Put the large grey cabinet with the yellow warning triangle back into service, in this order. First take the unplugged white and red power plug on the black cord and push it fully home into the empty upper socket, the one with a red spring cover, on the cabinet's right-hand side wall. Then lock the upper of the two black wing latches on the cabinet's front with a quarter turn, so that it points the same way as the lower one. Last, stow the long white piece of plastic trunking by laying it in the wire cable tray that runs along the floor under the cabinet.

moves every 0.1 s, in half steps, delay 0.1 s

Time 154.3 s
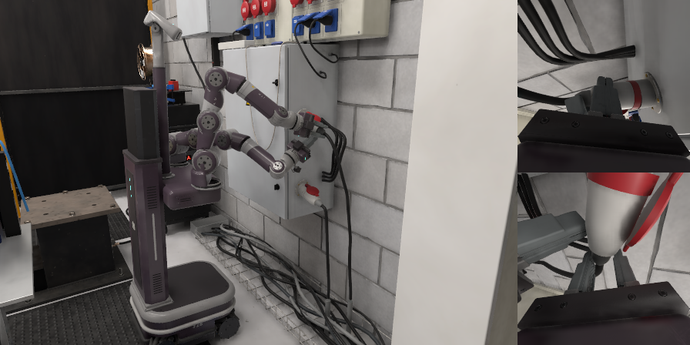C516 R564573639585535539528407524032e445516614 L557579650573450546433460563000e452581654

R486458498494498480500 L482470502
R486458498494500480500 L482468502
R486458496494500480500 L482464502
hold
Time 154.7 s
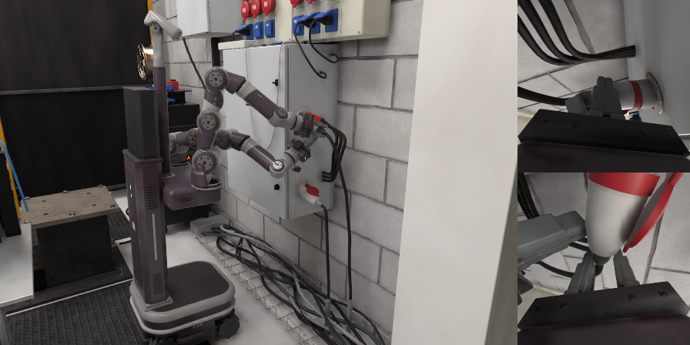C516 R565573639586533538525406524032e445516614 L557579650574451546433460563000e452581653

hold
R476444506488498478500 L480458504
R468432514484500474500 L480450504
R466432518
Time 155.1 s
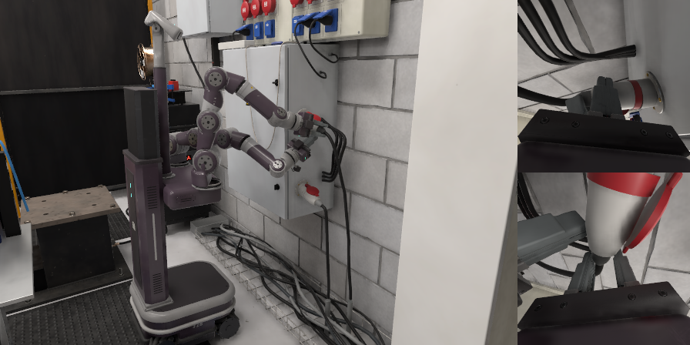C516 R564572639588533535524407527032e443516614 L557578650574451547433459563000e451579653

R480480502500498498500 L474494508500500498500
hold
hold
hold
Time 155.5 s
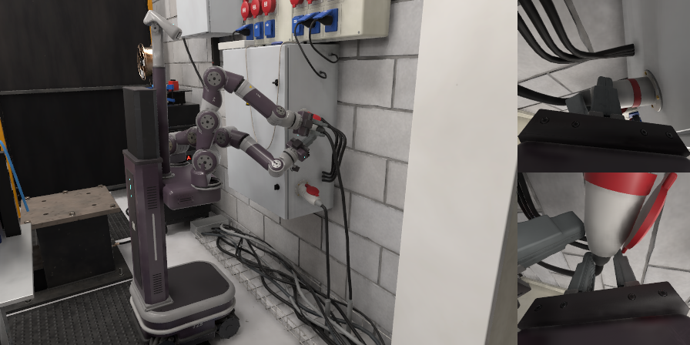C516 R564572639587534535526407525032e444515614 L556578650574451547434459563000e451579653

L486494508
R484482502 L484498510
R484484500 L482506510
R486484496 L480514510
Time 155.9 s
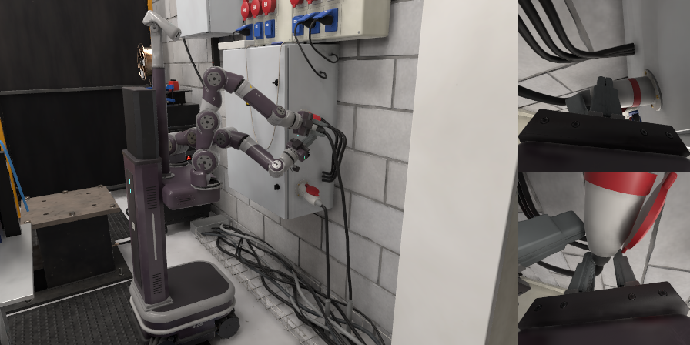C516 R564572639587534535526407525032e445516614 L556578650573450546433460563000e452580653

R488486494 L478520510
R490488492 L478520508
R490490490 L480520506
R492492488 L484516504
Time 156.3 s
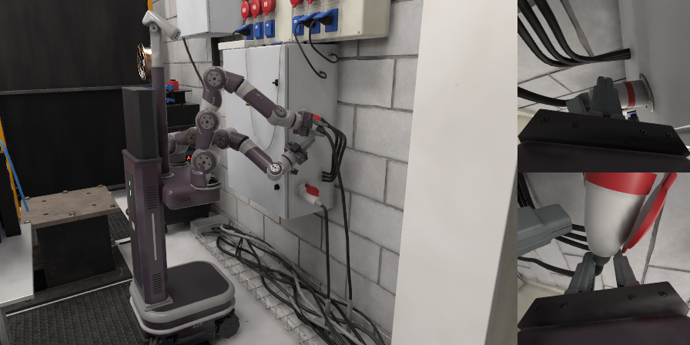C516 R564572639587533536525407525032e445516614 L554583651573450546433460563000e452581653

L486508504
L488502504
hold
hold
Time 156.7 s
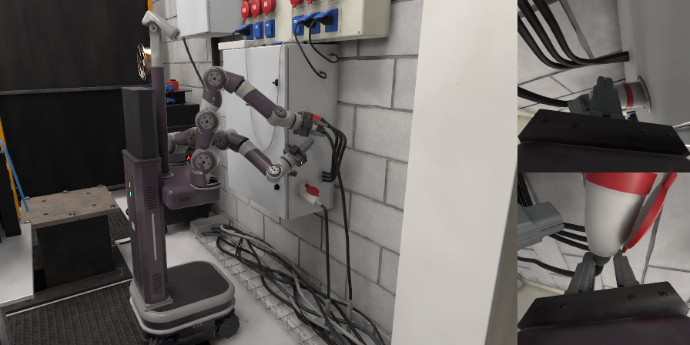C516 R564572639587533536525406525032e446516614 L553584652573450546433460563000e452582653

R494502490496500496524
hold
hold
R498502494 L492500504
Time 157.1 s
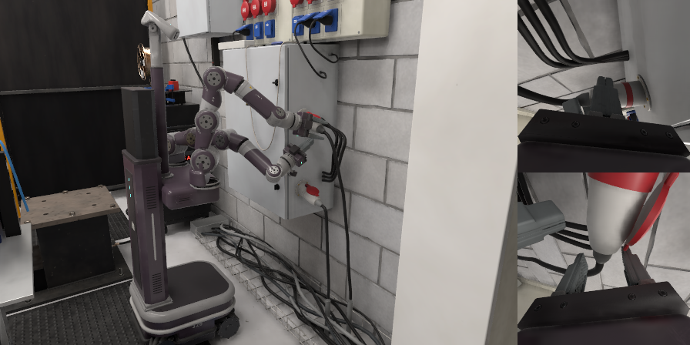C516 R564572638588532536524406526056e446516614 L553584651573450546433460563000e452582653

hold
hold
hold
R474490480
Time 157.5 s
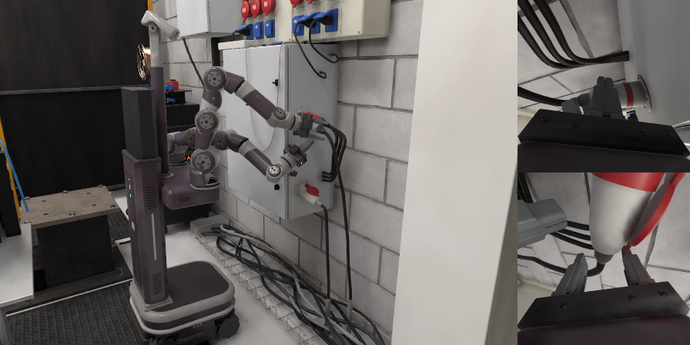C516 R564573638588532536524406526056e446516614 L553584651573450546433460563000e452582653

R454482465
R442474457498500498500
R445476451496500496500
R453488433488500492500 L492500504
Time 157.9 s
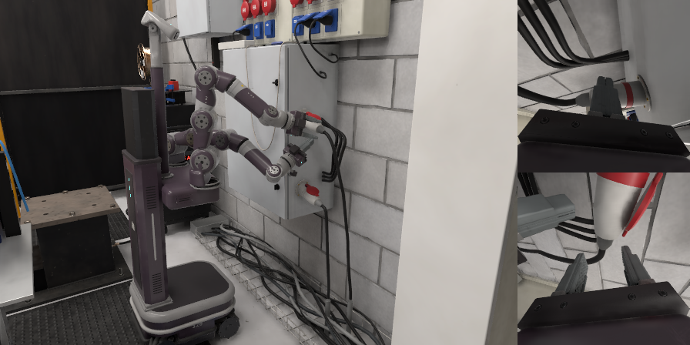C516 R554569631588531535522406528056e436515614 L553584651573450546433460563000e452582653

R463500414478502488500
R471510402472502484500
R477516396470502482500
R481528392470504486500
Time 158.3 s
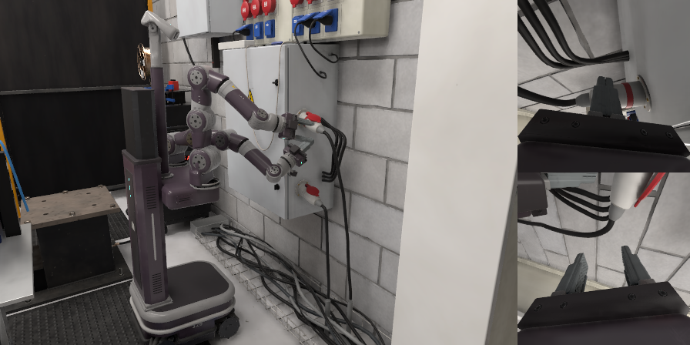C516 R547571614591528530513411544056e434515614 L553584651573450546433460563000e452582653

R485540390472506490500
R491552394476510496500
R497562400480512502500
R499568404482514506500
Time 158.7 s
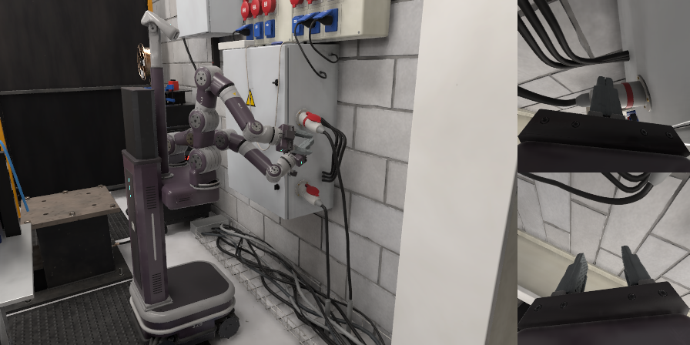C516 R545582595593530521513419557056e443516607 L553584651573450546433460563000e452582653

R499570406484516508500
R499570406484516508500
R499570406484514508500
R499570406484514508500
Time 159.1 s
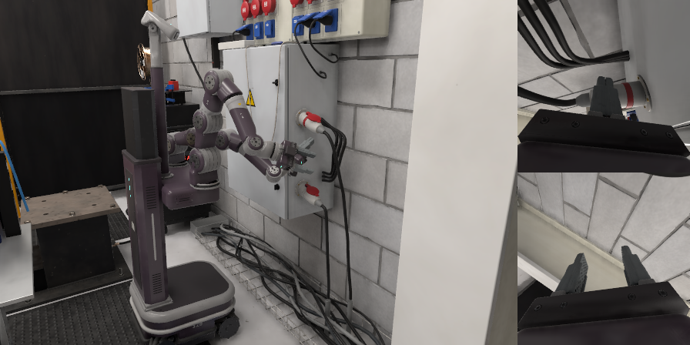C516 R545596576593536509523427564056e453520596 L553584651573450546433460563000e452582653

R497572408486514508500
R497570408486516508500
R495566414486514508500
R497544442490510504500
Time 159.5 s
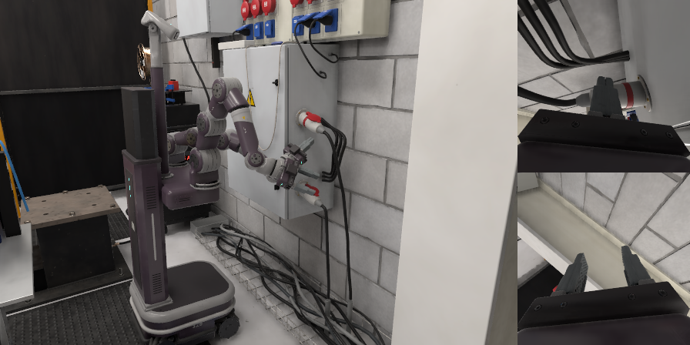C516 R545610559591542497532434568056e461527584 L553584651573450546433460563000e452582653

R496518474
hold
hold
L474498480496514492538
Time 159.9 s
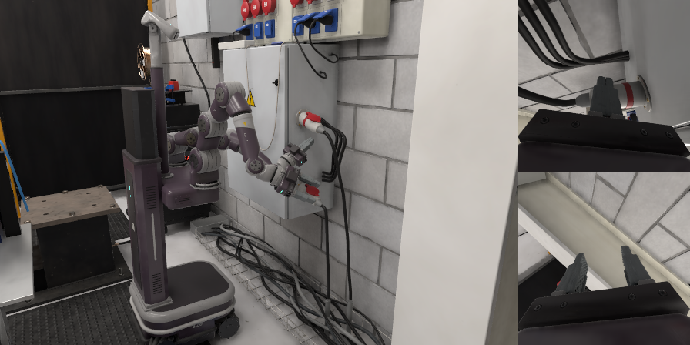C516 R545612557591542494534436569056e462529582 L553584651573450546433460563000e452582653

L458494456490526484500
L453484447488532480500
L459472454486532480500
L466460462484532482500
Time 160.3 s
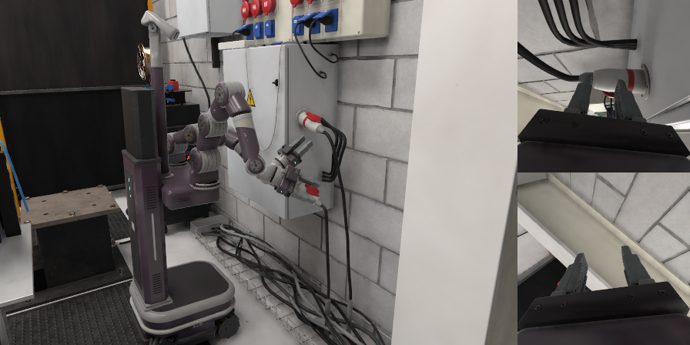C516 R545612556591542494534436569056e462529582 L546581642575444535444473578038e448575651

L472448468482532484500
L478438474480532488500
L484432482478532492500
L486434490476530496500
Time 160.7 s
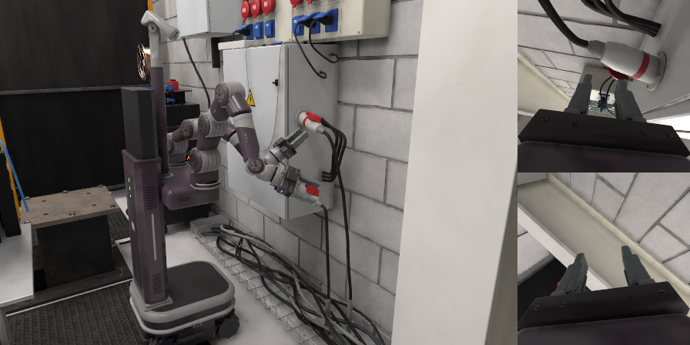C516 R545612556591542494534436569056e462529582 L542569636577442525462490592038e444565652

L484436494474528500500
L480436498472526504500
L476434500470526506500
L470424504472526506500
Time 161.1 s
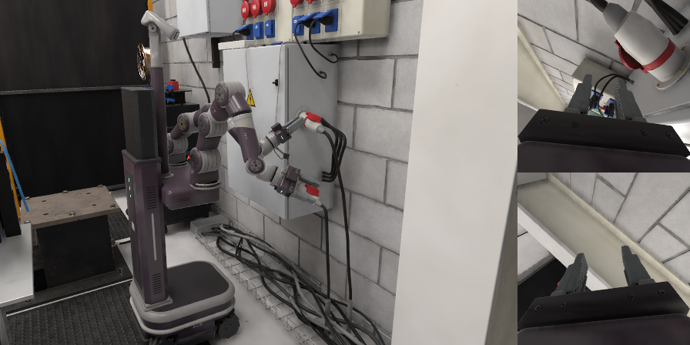C516 R545612556591542494534436569056e462529582 L539555636583448520481509598038e436550656

L462412506476526508500
L454404509482526508500
L446402511486526506500
L440404511488524502500
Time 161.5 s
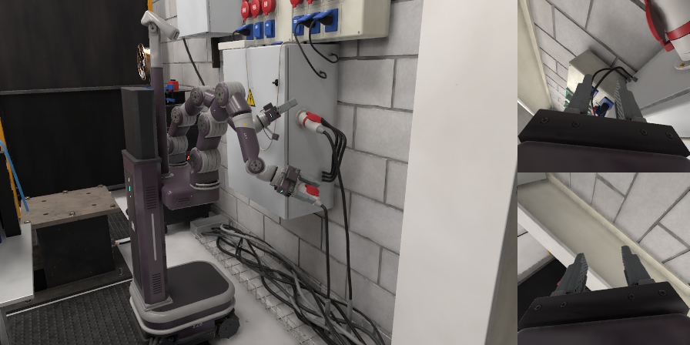C516 R545612556591542494534436569056e462529582 L530536638589455511500522597038e422532666

L438408509484520498500
L442424511476514498500
L448442513466510498500
L456462518462506500500
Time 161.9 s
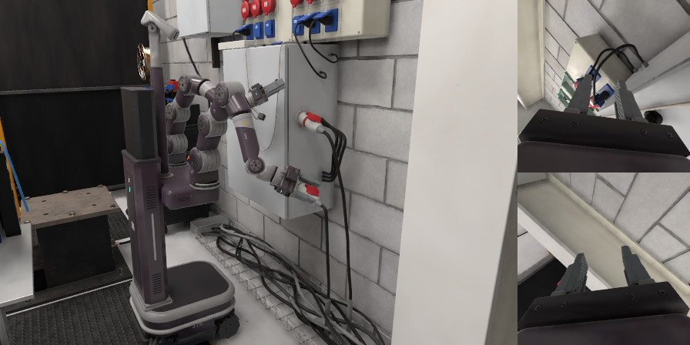C516 R545612556591542494534436569056e462529582 L519520642589456508511538592038e409523674

L466476520460504500500
L474486522460500500500
L478492522460498500500
L478498520460498502500
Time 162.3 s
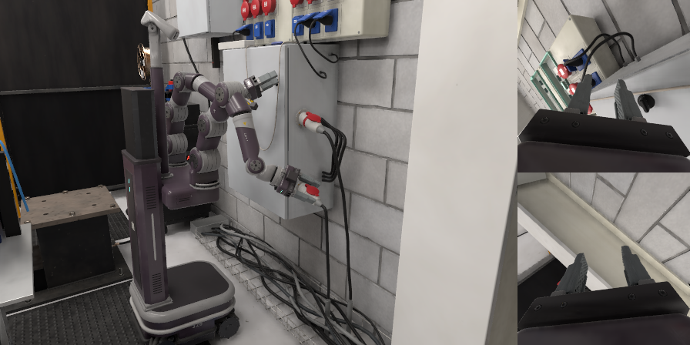C516 R545612556591542494534436569056e462529582 L514516647590461519511563577038e405521676

L478502520460496502500
L480506518462496502500
L482508516462496502500
L482512516462494502500
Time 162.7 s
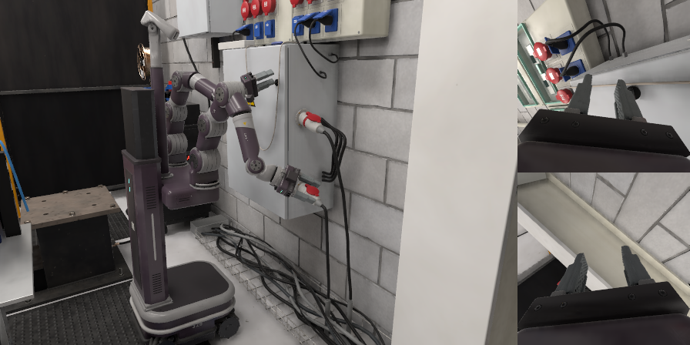C516 R545612556591542494534436569056e462529582 L511516651590470531509582556038e403520677

L482512516460492502500
L480514514460492502500
L480516512462492502500
L480518512462492504500
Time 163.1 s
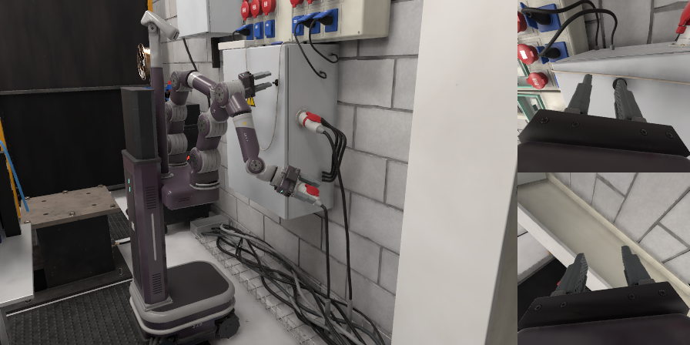C516 R545612556591542494534436569056e462529582 L507519655589482543505595531038e402520676

L480520512462492504500
L478520512462490504500
L480520510464490502500
L486514504478494502500
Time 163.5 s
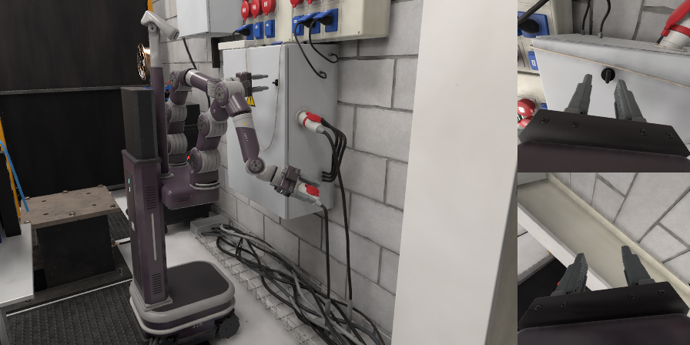C516 R545612556591542494534436569056e462529582 L504523658586497551501600504038e401520676

hold
hold
L496502498500500500500
hold
L498504500
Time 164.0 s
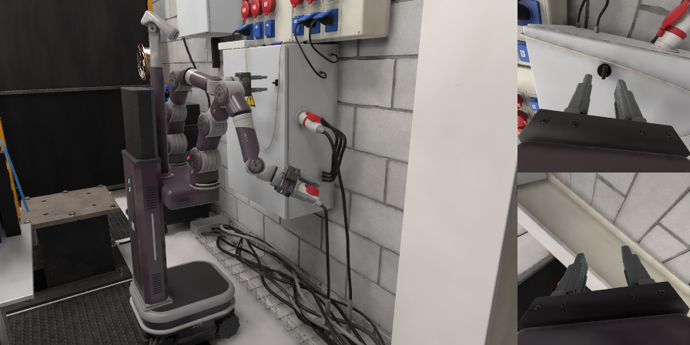C516 R545612556591542494534436569056e462529582 L504523659586499552501600500038e401520676

L516504510
L536502524
L548502531
L544502528
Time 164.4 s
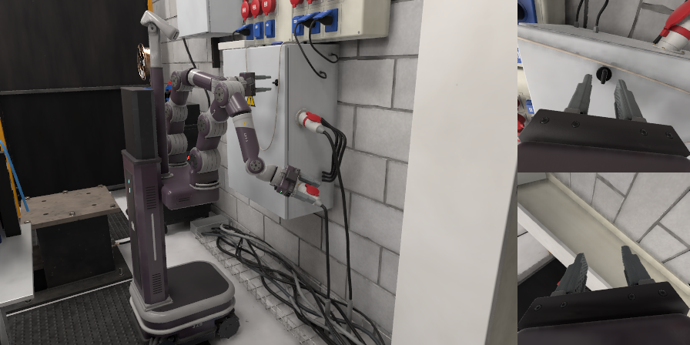C516 R545612556591542494534436569056e462529582 L511523663586499552501600500038e404520676

L524502516
L504502504
hold
hold
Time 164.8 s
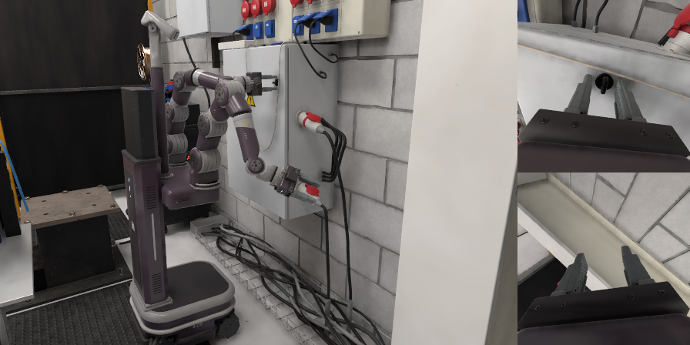C516 R545612556591542494534436569056e462529582 L514523666586499552501600500038e405521677

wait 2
L498504496
L498506494
L498508492
hold
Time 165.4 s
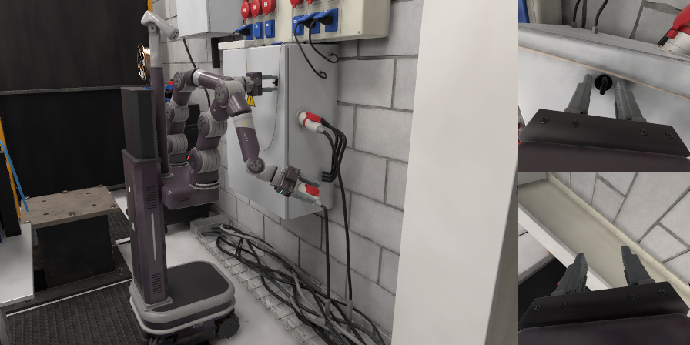C516 R545612556591542494534436569056e462529582 L515524665586499552501600500038e406521676

hold
hold
L496502498500500500462
hold
hold
